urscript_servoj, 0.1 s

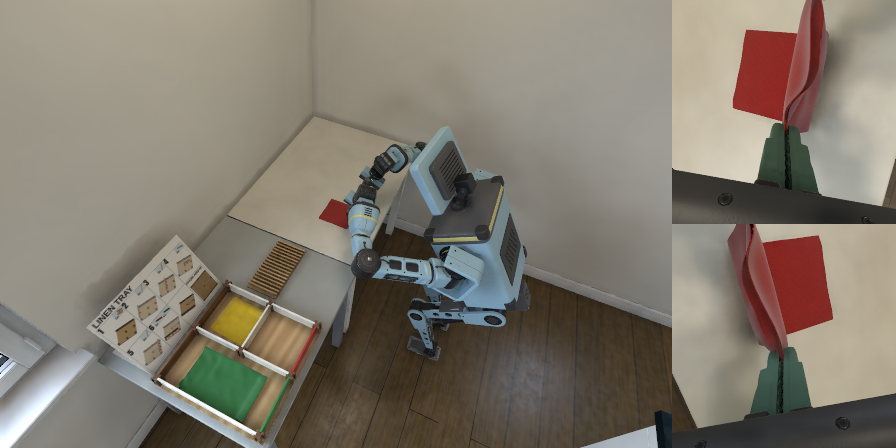R joints 126 24 -71 98 74 -95 -22, 585 -61 948, 39 13 -91, 92 2 39, 2. L joints 134 32 -82 101 -96 79 -21, 583 74 946, 38 -26 -89, -92 -1 -39, 2. Torso joints 282. Base. Camera 183 1139 2191, 26 -59 -77, -89 -45 4
servoj([2.2037, 0.4121, -1.2379, 1.7026, 1.2930, -1.6579, -0.3816]) # right
rq_move(250) # right
servoj([2.3372, 0.5546, -1.4313, 1.7694, -1.6783, 1.3785, -0.3713]) # left
rq_move(250) # left
set_torso([0.282])
set_base([0.000, 0.000, 0.0000])

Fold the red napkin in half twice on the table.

servoj([2.1969, 0.3759, -1.2394, 1.5780, 1.3162, -1.6527, -0.4603]) # right
rq_move(252) # right
servoj([2.3184, 0.5177, -1.4285, 1.6507, -1.6362, 1.3861, -0.4467]) # left
rq_move(255) # left
